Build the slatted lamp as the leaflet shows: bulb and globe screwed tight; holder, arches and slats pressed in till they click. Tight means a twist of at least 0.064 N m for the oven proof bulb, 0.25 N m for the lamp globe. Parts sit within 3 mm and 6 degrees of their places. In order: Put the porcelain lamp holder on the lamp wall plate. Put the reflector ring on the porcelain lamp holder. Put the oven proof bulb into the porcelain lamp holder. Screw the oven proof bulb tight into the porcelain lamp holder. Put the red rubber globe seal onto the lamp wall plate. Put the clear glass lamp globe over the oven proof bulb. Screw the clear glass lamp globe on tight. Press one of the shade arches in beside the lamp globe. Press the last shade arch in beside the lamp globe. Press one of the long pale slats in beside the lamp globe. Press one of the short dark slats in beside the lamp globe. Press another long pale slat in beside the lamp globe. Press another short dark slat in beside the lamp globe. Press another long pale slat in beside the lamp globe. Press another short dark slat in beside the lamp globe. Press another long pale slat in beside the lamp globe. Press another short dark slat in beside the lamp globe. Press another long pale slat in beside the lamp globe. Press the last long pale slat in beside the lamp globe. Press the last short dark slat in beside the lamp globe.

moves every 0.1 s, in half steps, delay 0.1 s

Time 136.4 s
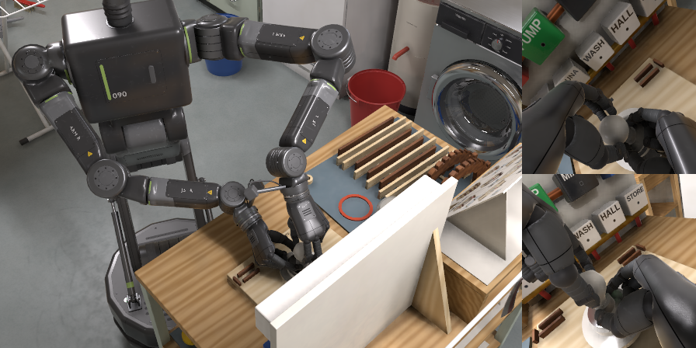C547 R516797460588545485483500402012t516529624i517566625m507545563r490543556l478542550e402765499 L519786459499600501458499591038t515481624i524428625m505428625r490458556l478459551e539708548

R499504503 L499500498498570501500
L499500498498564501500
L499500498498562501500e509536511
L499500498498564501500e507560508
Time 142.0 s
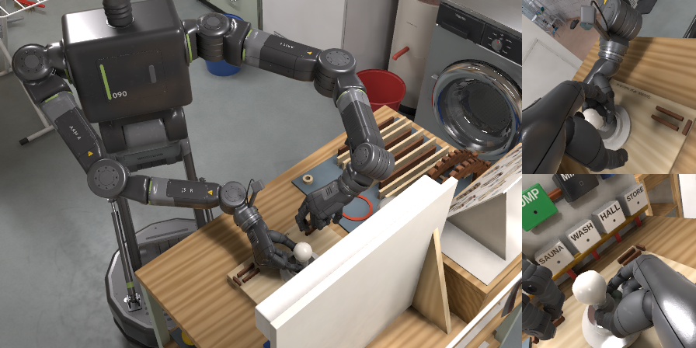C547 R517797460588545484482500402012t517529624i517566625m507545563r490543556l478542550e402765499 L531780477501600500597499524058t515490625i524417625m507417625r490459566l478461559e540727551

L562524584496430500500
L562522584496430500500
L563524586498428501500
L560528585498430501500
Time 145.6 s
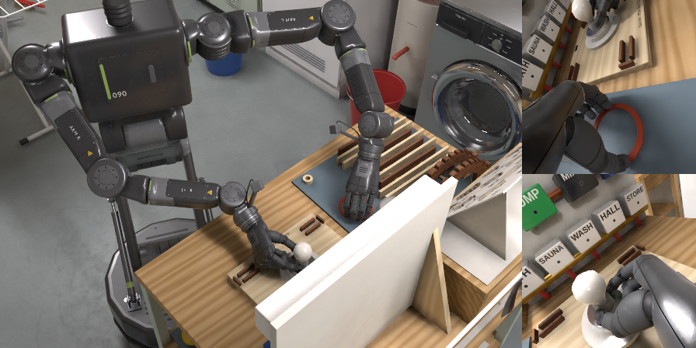C547 R516797460588545484483500402012t517529624i517566625m507545563r490543556l478542550e402765499 L556805510503600498537501593071t515496624i521412626m504410625r488414621l472412609e544721598

hold
Lt502471497
hold
L497500499
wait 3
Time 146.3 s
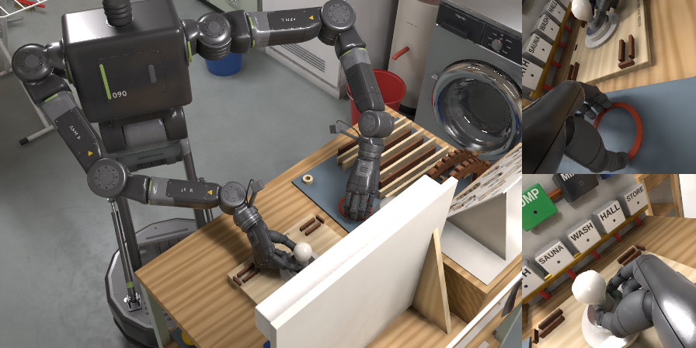C547 R516797460588545484482500402012t517529624i517566625m507545563r490543556l478542550e402765499 L556804511503600498537501593070t515494625i521410626m504408625r488414621l472411609e544721598

hold
hold
L497502499
hold
hold
L497500499
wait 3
L499502498
hold
hold
R500504500t499511497i500487496 L498474497
R500502500t500502500i500498500 L495446491
R498500501t500499500i500501500 L483418475
R497498502t500499500i501501500 L465412458
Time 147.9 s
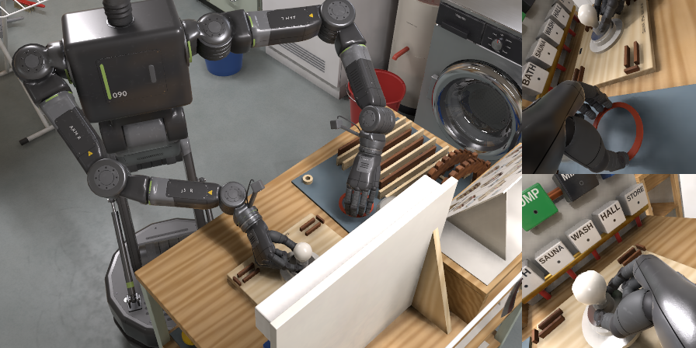C547 R517797460588545485483500402014t517528624i516567625m507545563r490543556l478542550e402765499 L556798510503600498537501593070t515493625i521410626m504407625r488414621l472411609e544720599

R498494501t500498500i501501500 L450424436501500502500
R493490500t500497500i501502500 L441444424
R473478502t499492500i499507500m500499503r500498502l500499502 L438460416
R449468500500498500500t498490500i498511500m500499507r500499504l500499503 L438460411501500502500
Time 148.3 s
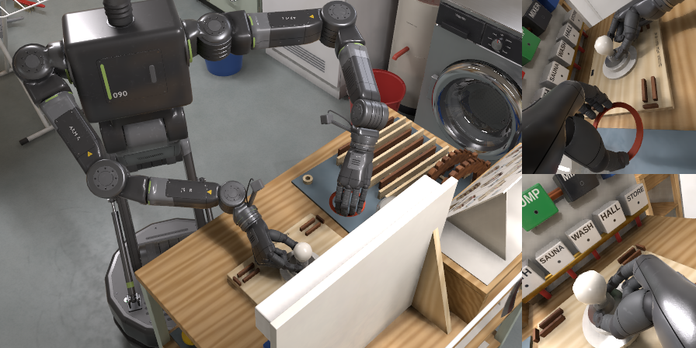C547 R516796460588546485483500401018t517525624i517571626m507545563r490543556l478542550e401765499 L547785497502600498537501593070t515493625i521410626m504407625r488414621l472411609e545721596

R422456491499492503500i498507500m500498507r500498507l501498506e417500443 L434462409
R405452473500484504500i499502500m500500506l501499503e397486429 L428464410
R395450458500478507500m500500504r500500504e385468424 L427464413500500500500
R398452449500474507500m500501503r500500502l500500502e384452430 L426462416501500502500
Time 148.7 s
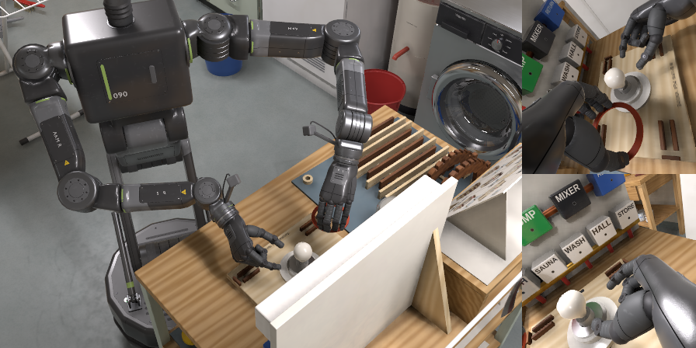C547 R501788458587548491489500401030t515516624i515579626m507543571r490541563l478540556e386766489 L534779479501600499537500593070t515493625i521410626m504407625r488414621l472411609e546725581

R399454448499472510500r500500502e388438437 L430464418
R400454450499472510500e390428445 L433472423
R399454448499472510500r500500502l500500502e392416452 L448490440500500500500
R401456447501472509500m500500501r500499501e400406462 L465506460
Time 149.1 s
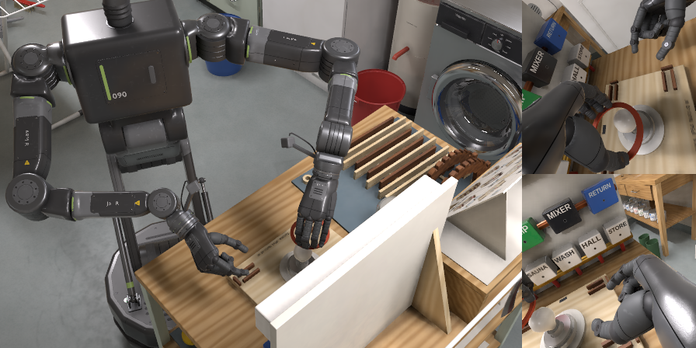C547 R482780448585553505507499400030t515516624i515578626m507544574r490541565l478540558e363755477 L521773463500600500537500593070t515493625i522410626m504407625r488414621l472411609e544727564

R416462452501476509500e421410473 L484510481
R437468465501482506500e446424483
R465480481499490503500l501499501e472454491
R484490493
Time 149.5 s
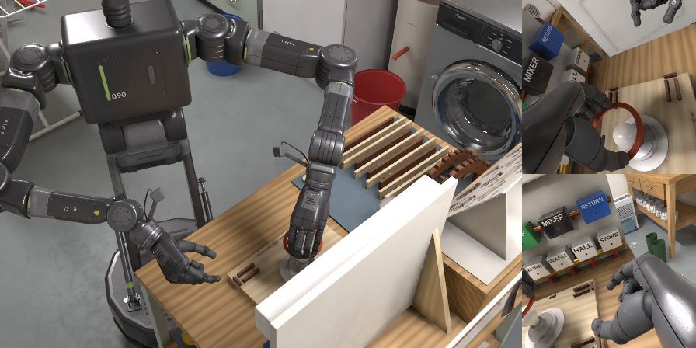C547 R467774440580557517521501402030t515516624i515578626m507544574r490540566l478540559e347739471 L518774459500600500537500593070t515493625i522410626m504407625r488414621l472411609e543728558

L497498502
hold
hold
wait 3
R497498502
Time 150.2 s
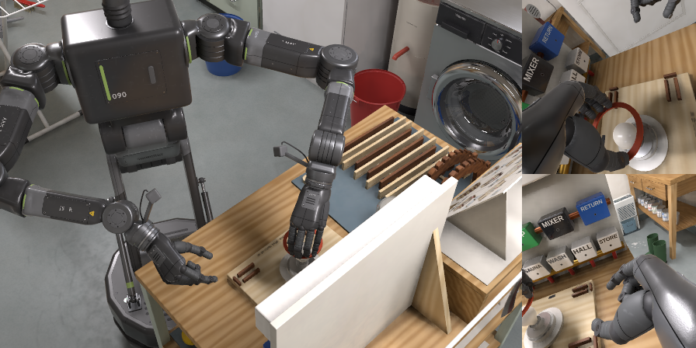C547 R466773440580557518522500402030t515516624i515578626m507544574r490540566l479539560e345737471 L518774460500600500537500593070t515493625i522410626m504407625r488414621l472411609e543729558

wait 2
L498522501499500498500e500500500
L496548500498500497500
L494572501498500492500
L489578502497500490500
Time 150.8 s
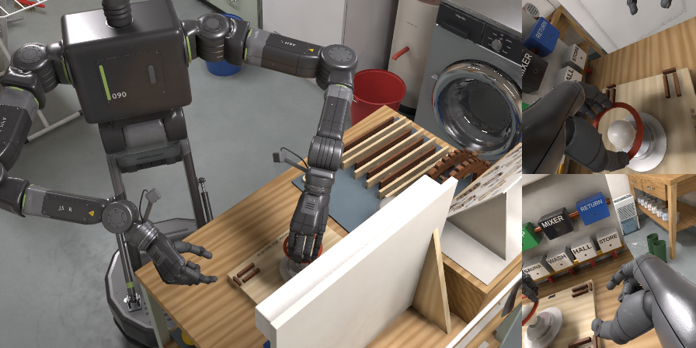C547 R466773440580557518522500402030t515516624i515578626m507544574r490540566l479539560e345737471 L518781459501600499537500593070t515493625i522410626m504407625r488414621l472411609e543729558

L491572501496500489500
L495556499495500491500
L497532499
L498512501
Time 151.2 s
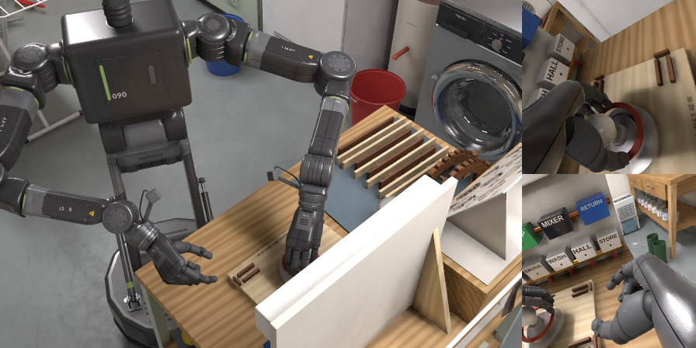C547 R466773440580557518522500402030t515516624i515578626m507544574r490540566l479539560e345737471 L517794459508600497537500593070t515493625i522410626m504407625r488414621l472411609e542734558

L498498501499500498500
hold
hold
hold
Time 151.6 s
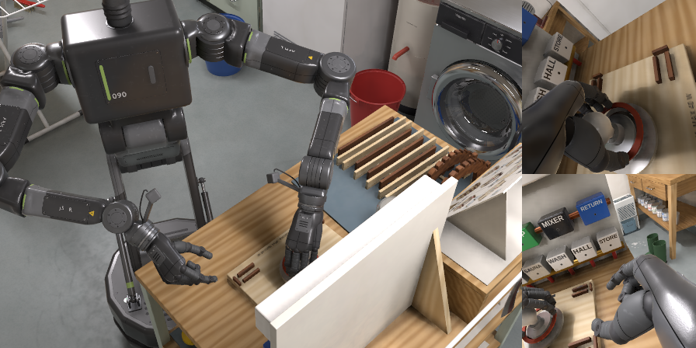C547 R466773440580557518522500402030t515516624i515578626m507544574r490540566l479539560e345737471 L517795459508600496537500593070t515493625i522410626m504407625r488414621l472411609e542734558

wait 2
L498500504
L497502507
L499506505
L500506504
L502504503502500503500
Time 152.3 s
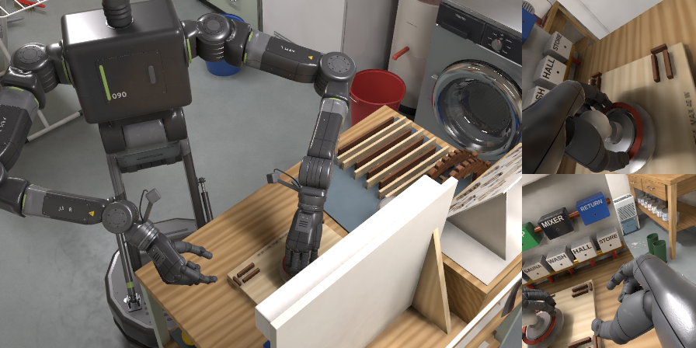C547 R466773440580557518522500402030t515516624i515578626m507544574r490540566l479539560e345737471 L517796460508600496537500593070t515493625i522410626m504407625r488414621l472411609e542735558

L503502501502500508500
L503502501504500511500
L501504502505500513500
L499506503
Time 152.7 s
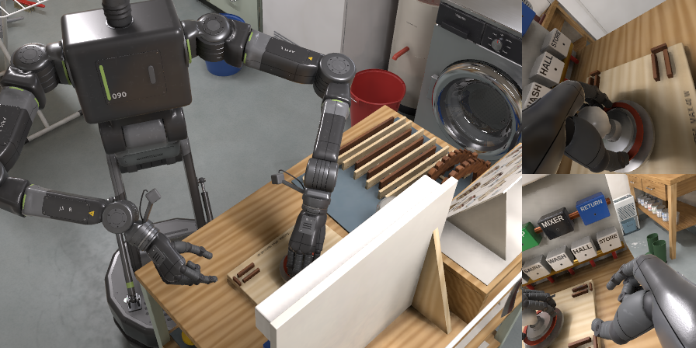C547 R466773440580557518522500402030t515516624i515578626m507544574r490540566l479539560e345737471 L518797460503600499537500593070t515493625i522410626m504407625r488414621l472411609e541735558

L498506501
hold
L498500501
hold
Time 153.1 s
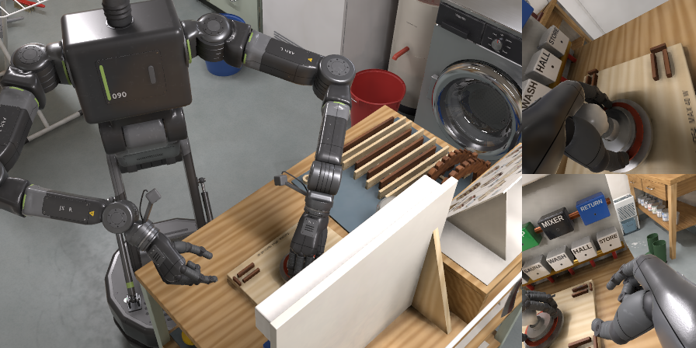C547 R466773440580557518522500402030t515516624i515578626m507544574r490540566l479539560e345737471 L518799460500600500537500593070t515493625i522410626m504407625r488414621l472411609e541736557

hold
Lt501477499i499512501m500508500r500498500l500498499
L498500501t501493502i499501502m500499501r500491501l500494498
L498498501t500512500i499492500m500490500r500483501l500487494
Lt500520497i500488498m500488499r500486500
L498496501t500521496i500485497m500489499r500490499
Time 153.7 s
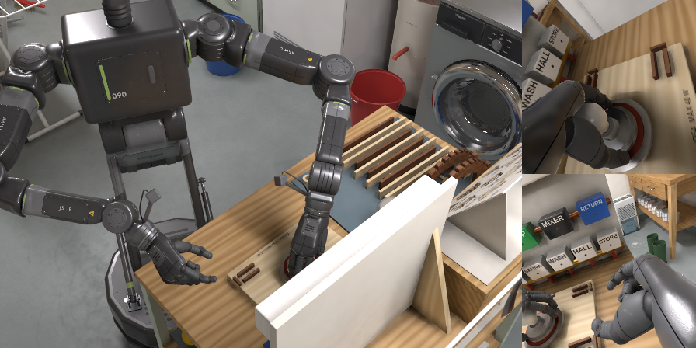C547 R466773440580557518522500402030t515516624i515578626m507544574r490540566l479539560e345737471 L518799460500600500537500593073t515494626i521408627m504404626r488404623l473406608e541736557

L497488502t500511498i500491498r500495499l499494497
L499464503t500503499l499494497
R498496504 L499436503l499494497
L503408501500498500500i500501500e508464505
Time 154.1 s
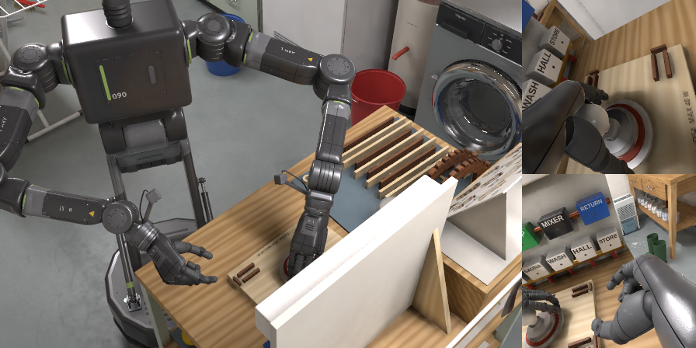C547 R466773440580557518522500402030t515516624i515578626m507544574r490540566l479539560e345737471 L518797460500600500537500593096t515513623i521393624m504394625r488394622l472399604e541736558

L507396503500492500500e509458507
L533402516500474500500
L559426532500456500500
L580454548500440500500
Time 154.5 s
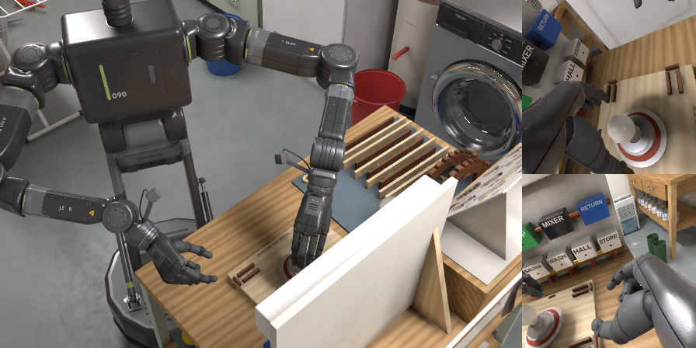C547 R466773440580557518522500402030t515516624i515578626m507544574r490540566l479539560e345737471 L521779461500600500531500595096t515513623i521395624m504393625r488393622l472395602e543728560

L583480553501434502500
L589496552500432500500
L592500550500432500500
L594500551500432500500
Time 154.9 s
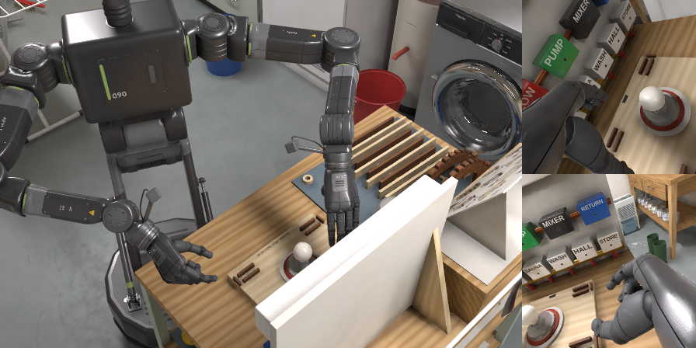C547 R466773440580557518522500402030t515516624i515578626m507544574r490540566l479539560e345737471 L538773470500600500488500599096t515513623i521394624m504393625r488393622l472395602e546725573

L595500553500432500500
L594502551502432499500
L594502549502432499500
L593500547500432500500
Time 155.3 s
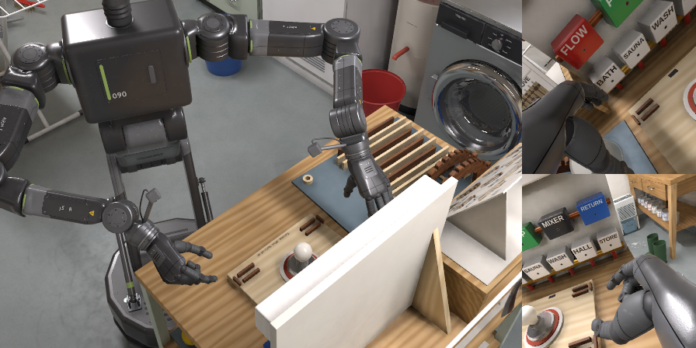C547 R466773440580557518522500402030t515516624i515578626m507544574r490540566l479539560e345737471 L557774480499600500445500584096t515513623i521394624m504393625r488393622l472395602e546724581

L586502547500436500500
L564516537500450500500
L538530524502470499500
L513526511502488499500
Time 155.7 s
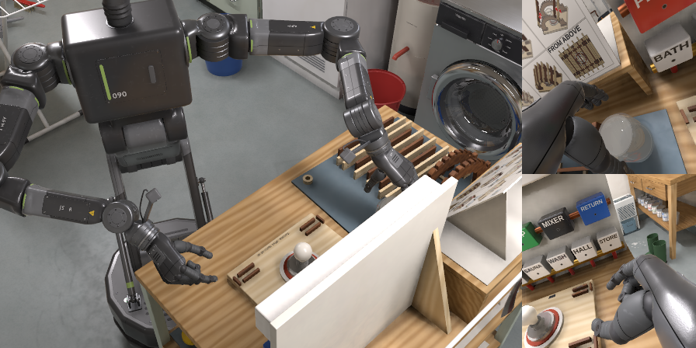C547 R466773440580557518522500402030t515516624i515578626m507544574r490540566l479539560e345737471 L574775489499600499416499554096t515513623i521394624m504393625r488393622l472395602e546724582

hold
L498500501499500498500
L497496502
hold
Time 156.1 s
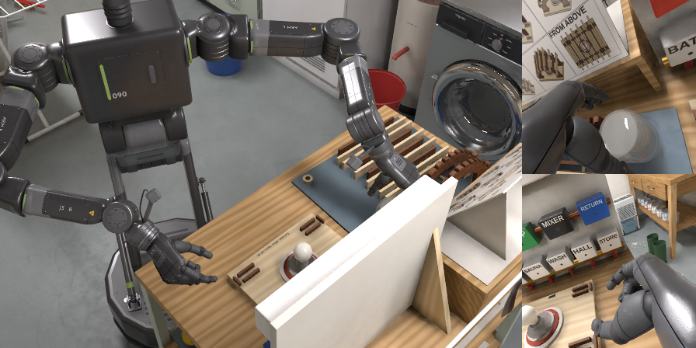C547 R466773440580557518522500402030t515516624i515578626m507544574r490540566l479539560e345737471 L576779490499600500413500549096t515513623i521394624m504393625r488393622l472395602e546725582

hold
hold
hold
L497496499
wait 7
L498512504
L498528504e501498497
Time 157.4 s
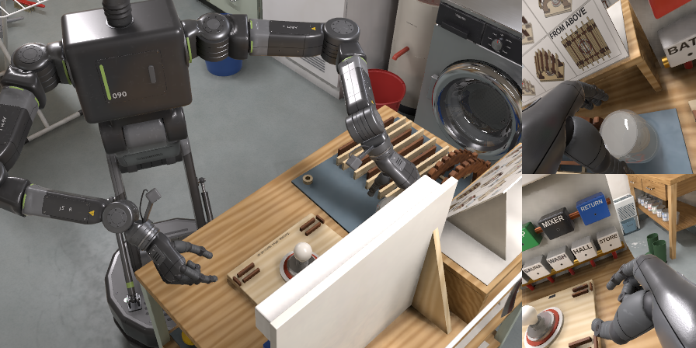C547 R466773440580557518522500402030t515516624i515578626m507544574r490540566l479539560e345737471 L576779490500600500413500549096t515513623i521394624m504393625r488393622l472395602e546725582

L496536505
L496530500
L496530500
L497526499
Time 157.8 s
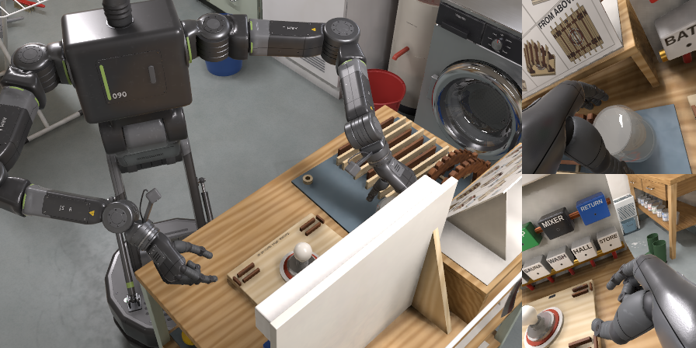C547 R466773440580557518522500402030t515516624i515578626m507544574r490540566l479539560e345737471 L576785490500600500413500549096t515513623i521394624m504393625r488393622l472395602e546725581

L498514501
L497504502
hold
hold
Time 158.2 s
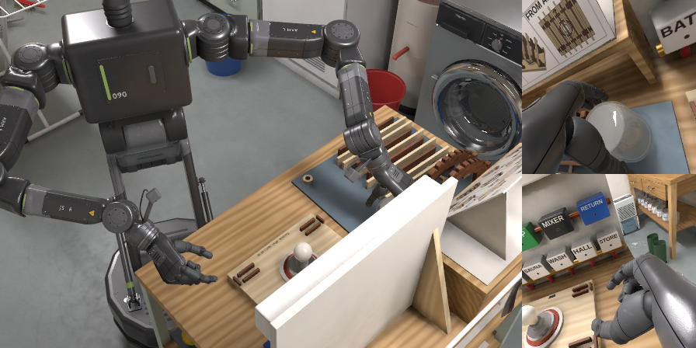C547 R466773440580557518522500402030t515516624i515578626m507544574r490540566l479539560e345737471 L576789490500600500413500549096t515513623i521394624m504393625r488393622l472395602e546726581

hold
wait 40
Lt500489502i500510502m500506501r500505500l500504502
hold
Lt500491501i500508501m500505500r500505500
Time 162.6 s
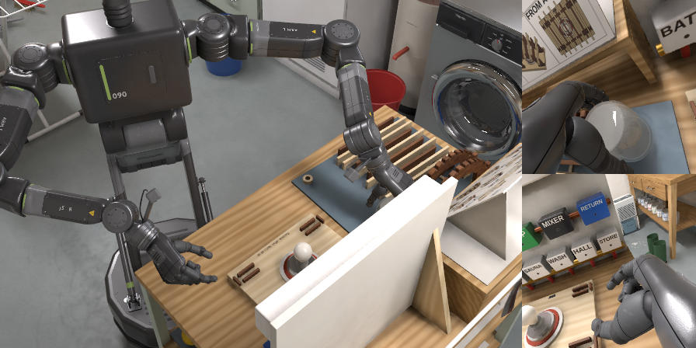C547 R466773440580557518522500402030t515516624i515578626m507544574r490540566l479539560e345737471 L576789490500600500413500549094t515507624i521400625m504397626r488396622l472398603e546726581

Lt500495500i500499500m500504499r500505500
Lt500496500i500499500m500504500r500505500
Lt500495500i500499500m500505500r500505500l500497499
Lt500494500m500501500r500505500l500496498
